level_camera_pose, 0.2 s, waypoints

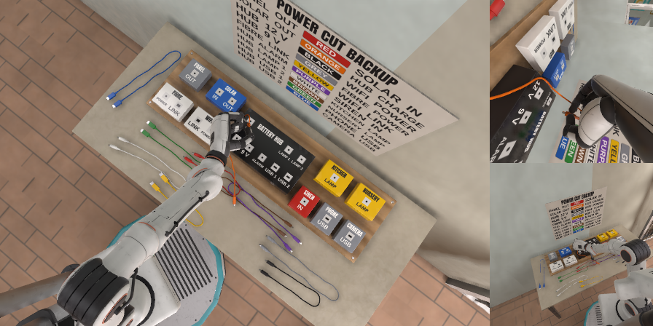R 13 1116 297, 78 49 38, -47 6 88, 0, tips 24 52 155, 26 77 157, 9 64 89, -14 61 79, -31 59 72. Base. Camera 1277, 0 99 15, 100 0 0
R503779324578549538453506588000t500500500i500500500m500500500r500500500l500500500 B500500500

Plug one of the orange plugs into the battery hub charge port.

R503780327581547536457504590000t502512493i502488494r500500501l501500501
